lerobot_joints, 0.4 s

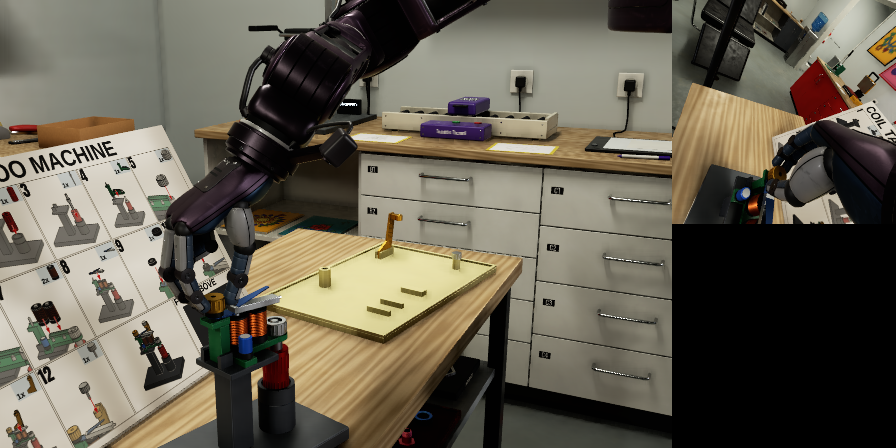R joints 59 16 -87 92 28 -66 63, 501 77 172, 0 0 -100, 93 37 0, 14, tips 13 25 105, 20 51 105, 5 52 106, -9 36 47, -18 35 43. Torso joints 888. Base. Camera 435 683 402, -6 -96 -27, -100 7 0
{"j1.pos": 59.1, "j2.pos": 15.6, "j3.pos": -87.1, "j4.pos": 92.1, "j5.pos": 27.6, "j6.pos": -66.3, "j7.pos": 63.1, "grip.pos": 17, "thumb_x.pos": 13.2, "thumb_y.pos": 25.0, "thumb_z.pos": 104.6, "index_x.pos": 19.9, "index_y.pos": 50.6, "index_z.pos": 105.3, "middle_x.pos": 5.5, "middle_y.pos": 52.1, "middle_z.pos": 105.9, "ring_x.pos": -8.6, "ring_y.pos": 36.0, "ring_z.pos": 46.9, "little_x.pos": -18.1, "little_y.pos": 35.0, "little_z.pos": 42.7, "t1.pos": 888.4, "forward.pos": 0.0, "left.pos": 0.0, "turn_left.pos": 0.0}

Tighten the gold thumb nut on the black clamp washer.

{"j1.pos": 66.6, "j2.pos": 19.6, "j3.pos": -93.2, "j4.pos": 87.2, "j5.pos": 54.7, "j6.pos": -43.6, "j7.pos": 22.2, "grip.pos": 42, "thumb_x.pos": 13.2, "thumb_y.pos": 15.2, "thumb_z.pos": 104.2, "index_x.pos": 19.7, "index_y.pos": 62.8, "index_z.pos": 105.3, "middle_x.pos": 5.5, "middle_y.pos": 63.1, "middle_z.pos": 104.9, "ring_x.pos": -8.6, "ring_y.pos": 35.0, "ring_z.pos": 49.9, "little_x.pos": -18.1, "little_y.pos": 34.0, "little_z.pos": 45.7, "t1.pos": 888.4, "forward.pos": 0.1, "left.pos": 0.0, "turn_left.pos": 0.0}
